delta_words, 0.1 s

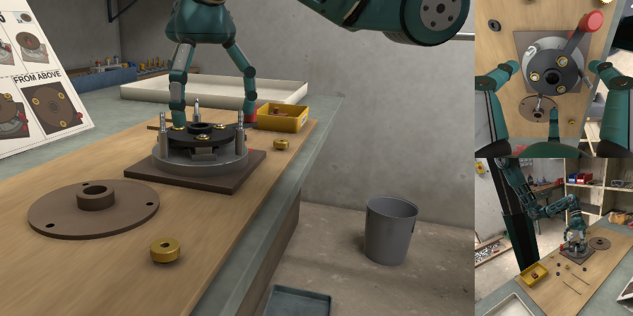R -51 127 587, 0 100 0, 64 0 -77, 124, tips 0 -70 153, 61 35 153, -61 35 153. Base. Camera 237, 1 34 94, 100 -2 0

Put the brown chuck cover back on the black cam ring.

R left 1 up 17 tipaway 0t500500500i501500500m499501500 B500500500
